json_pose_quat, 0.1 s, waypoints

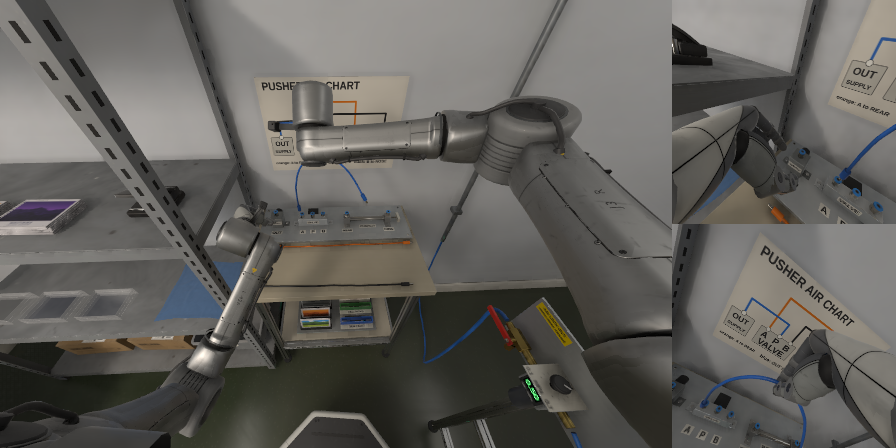R 743 90 357, 25 0 -97, 97 0 25, 0, tips 17 43 135, 18 56 136, 7 49 67, -11 46 60. L 675 266 163, 65 -35 -68, -53 -84 -7, 24, tips 14 -22 134, 16 -79 136, 7 -47 80, -11 -44 71. Base. Head 3 44. Camera 138 6 667, 71 4 -70, 5 -100 0
{"right": {"position": [0.743, 0.090, 0.357], "rotation": [0.088, 0.700, 0.703, 0.088], "gripper": 0.000, "thumb": [0.017, 0.043, 0.135], "index": [0.018, 0.056, 0.136], "middle": [0.007, 0.049, 0.067], "ring": [-0.011, 0.046, 0.060]}, "left": {"position": [0.675, 0.266, 0.163], "rotation": [0.080, 0.877, -0.267, 0.392], "gripper": 0.024, "thumb": [0.014, -0.022, 0.134], "index": [0.016, -0.079, 0.136], "middle": [0.007, -0.047, 0.080], "ring": [-0.011, -0.044, 0.071]}, "base": [0.000, 0.000, 0.000], "head": [0.054, 0.769]}

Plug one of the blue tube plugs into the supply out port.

{"right": {"position": [0.741, 0.099, 0.357], "rotation": [0.086, 0.678, 0.723, 0.097], "gripper": 0.001, "thumb": [0.019, 0.057, 0.130], "index": [0.020, 0.043, 0.132], "middle": [0.007, 0.048, 0.068]}, "left": {"rotation": [0.079, 0.876, -0.267, 0.393], "gripper": 0.025}, "base": [0.001, 0.000, 0.000], "head": [0.042, 0.755]}
